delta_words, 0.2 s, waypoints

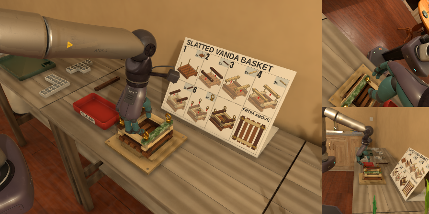R -54 507 585, 20 90 39, -51 43 -75, 36, tips 15 21 124, 24 73 125, 6 72 125, -10 40 66, -21 39 60. Base. Camera 672, 0 61 79, 100 1 0

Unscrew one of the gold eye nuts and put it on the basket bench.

R left 2 down 25 away 5 tipaway 1 cw 8 open 1t500500500i500500500m500500500r500500500l501500500 B500500500
